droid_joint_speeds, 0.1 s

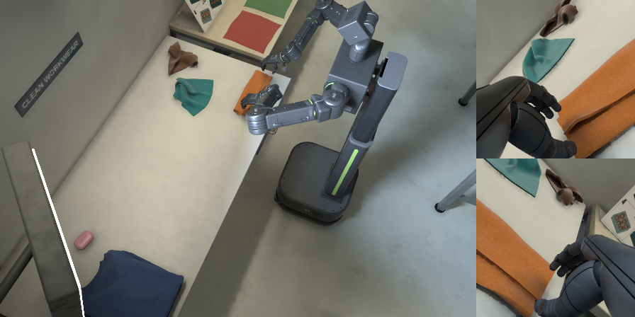R joints 68 49 -102 124 19 -73 92, 454 -137 873, 6 0 -100, 100 0 6, 40, tips 13 13 104, 18 65 105, 3 66 105, -11 66 102, -23 68 92. L joints 85 39 -121 124 23 -72 108, 450 113 873, 5 0 -100, -100 0 -5, 41, tips 13 -13 105, 18 -66 105, 3 -65 105, -11 -66 102, -23 -68 92. Torso joints 760. Base. Camera 50 1347 2641, 17 -46 -87, -92 -39 3

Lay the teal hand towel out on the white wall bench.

[0.00, -0.03, 0.00, -0.02, 0.01, -0.01, 0.00, 0.50, 0.000, 0.000, 0.000, 0.000, 0.000, 0.000, 0.000, 0.000, 0.000, 0.000, 0.000, 0.000, 0.000, 0.000, 0.000, 0.00, 0.02, -0.01, -0.01, 0.00, 0.04, -0.01, 0.49, 0.000, 0.000, 0.000, 0.000, 0.000, 0.000, 0.000, 0.000, 0.000, 0.000, 0.000, 0.000, 0.000, 0.000, 0.000, 0.000, 0.011, 0.023, 0.00]
